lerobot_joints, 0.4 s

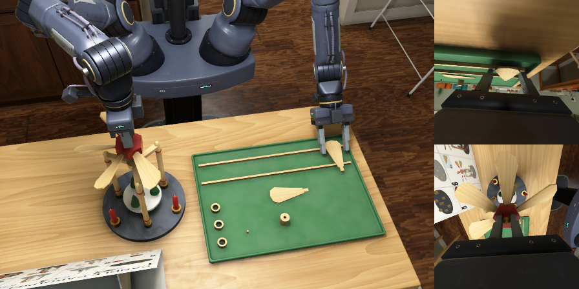R joints 8 43 49 57 -48 101 -61, 559 -165 297, 1 1 -100, -100 0 -1, 17. L joints 12 34 -29 121 -49 -33 17, 478 390 28, 71 1 -71, -1 100 0, 58. Torso joints 530. Base. Camera 1182 -77 1082, -59 10 -80, 16 99 1
{"right_j1.pos": 8.0, "right_j2.pos": 43.0, "right_j3.pos": 49.3, "right_j4.pos": 56.6, "right_j5.pos": -48.4, "right_j6.pos": 101.3, "right_j7.pos": -60.6, "right_grip.pos": 15, "left_j1.pos": 12.5, "left_j2.pos": 33.8, "left_j3.pos": -29.4, "left_j4.pos": 120.9, "left_j5.pos": -49.0, "left_j6.pos": -32.5, "left_j7.pos": 17.2, "left_grip.pos": 53, "t1.pos": 530.0, "forward.pos": 0.0, "left.pos": 0.0, "turn_left.pos": 0.0}

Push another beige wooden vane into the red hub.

{"right_j1.pos": 8.0, "right_j2.pos": 43.0, "right_j3.pos": 49.2, "right_j4.pos": 56.6, "right_j5.pos": -48.5, "right_j6.pos": 101.3, "right_j7.pos": -60.6, "right_grip.pos": 0, "left_j1.pos": 12.5, "left_j2.pos": 33.7, "left_j3.pos": -29.3, "left_j4.pos": 120.9, "left_j5.pos": -49.1, "left_j6.pos": -32.3, "left_j7.pos": 17.4, "left_grip.pos": 17, "t1.pos": 529.9, "forward.pos": 0.0, "left.pos": 0.0, "turn_left.pos": 0.0}
